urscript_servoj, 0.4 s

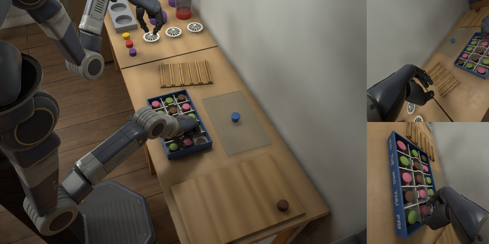R joints -36 -6 8 101 -3 -54 -24, 418 -53 36, 24 -22 -95, 69 72 0, 13, tips 15 28 124, 15 68 126, 7 43 71, -10 40 63, -21 40 57. L joints 19 19 22 117 27 -112 -45, 399 325 211, 0 0 -100, -94 33 0, 13, tips 15 -33 124, 24 -61 126, 6 -61 126, -10 -40 66, -22 -39 59. Torso joints 726. Base. Camera 249 -578 852, 18 59 -79, 96 -29 0
servoj([-0.6291, -0.1073, 0.1458, 1.7655, -0.0556, -0.9433, -0.4106]) # right
rq_move(221) # right
set_thumb([0.015, 0.028, 0.124]) # right
set_index([0.015, 0.068, 0.126]) # right
set_middle([0.007, 0.043, 0.071]) # right
set_ring([-0.010, 0.040, 0.063]) # right
set_little([-0.021, 0.040, 0.057]) # right
servoj([0.3260, 0.3304, 0.3809, 2.0367, 0.4652, -1.9574, -0.7858]) # left
rq_move(220) # left
set_thumb([0.015, -0.033, 0.124]) # left
set_index([0.024, -0.061, 0.126]) # left
set_middle([0.006, -0.061, 0.126]) # left
set_ring([-0.010, -0.040, 0.066]) # left
set_little([-0.022, -0.039, 0.059]) # left
set_torso([0.726])
set_base([0.000, 0.000, 0.0000])

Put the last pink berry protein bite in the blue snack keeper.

servoj([-0.6214, -0.0939, 0.1523, 1.8175, -0.0436, -1.0081, -0.4313]) # right
rq_move(206) # right
set_thumb([0.015, 0.024, 0.124]) # right
set_index([0.015, 0.070, 0.126]) # right
set_middle([0.006, 0.043, 0.071]) # right
set_index([0.024, -0.060, 0.126]) # left
set_middle([0.006, -0.061, 0.125]) # left
set_base([0.000, 0.000, -0.0001])
